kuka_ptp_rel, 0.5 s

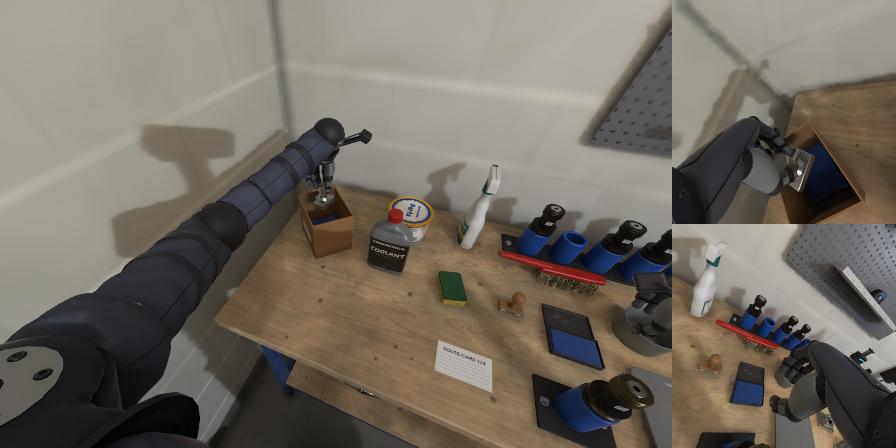R joints 84 79 -91 122 -140 66 -106, 524 -374 262, 16 -5 -99, 94 -31 17, 35, tips 15 22 124, 21 72 125, 4 72 125, -13 73 122, -27 74 109. L joints 65 24 -45 57 23 -87 59, 721 305 216, -7 -6 -100, -74 -67 9, 21, tips 16 -28 124, 22 -60 125, 4 -67 125, -12 -58 121, -28 -61 109. Torso joints 879. Camera 126 30 694, 66 27 -70, 37 -93 0

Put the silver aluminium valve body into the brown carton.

R: PTP_REL {A1 0.11, A2 0.10, A3 0.08, A4 0.07, A5 0.17, A6 0.05, A7 -0.13}
L: PTP_REL {A1 -7.41, A2 -0.15, A3 -3.97, A4 -0.96, A5 -5.07, A6 10.24, A7 6.74}
L: GRIP(5.8)
SET_torso({t1 -1.1})
